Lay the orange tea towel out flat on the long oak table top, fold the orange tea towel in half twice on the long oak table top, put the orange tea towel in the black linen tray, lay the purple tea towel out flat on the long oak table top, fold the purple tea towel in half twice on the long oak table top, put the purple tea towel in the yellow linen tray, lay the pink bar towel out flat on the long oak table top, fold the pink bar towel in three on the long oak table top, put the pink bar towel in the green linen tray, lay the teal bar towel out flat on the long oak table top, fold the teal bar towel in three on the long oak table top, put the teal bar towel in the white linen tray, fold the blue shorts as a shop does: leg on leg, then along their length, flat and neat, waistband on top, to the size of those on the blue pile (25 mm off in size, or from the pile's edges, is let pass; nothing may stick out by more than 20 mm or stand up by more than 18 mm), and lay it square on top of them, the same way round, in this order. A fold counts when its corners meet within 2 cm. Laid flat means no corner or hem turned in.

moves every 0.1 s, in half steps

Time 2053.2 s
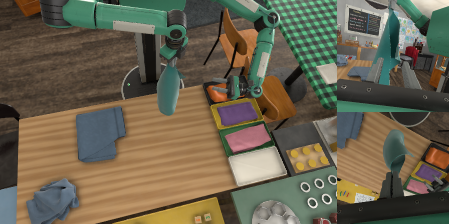C566 R512698387500600500566500575002e420635394 L564741391402479508508500600040e637719472

hold
hold
hold
hold
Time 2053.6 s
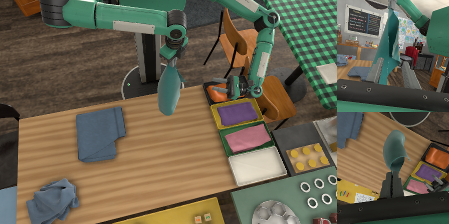C566 R512698387500600500566500575002e420635394 L564741391402479508508500600040e637719472

hold
hold
hold
hold
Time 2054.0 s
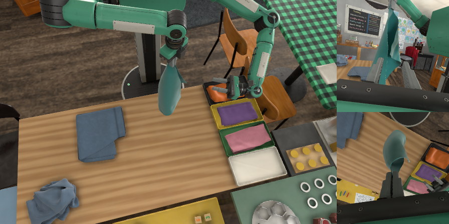C566 R512698387500600500566500575002e420635394 L564741391402479508508500600040e637719472

hold
hold
hold
hold
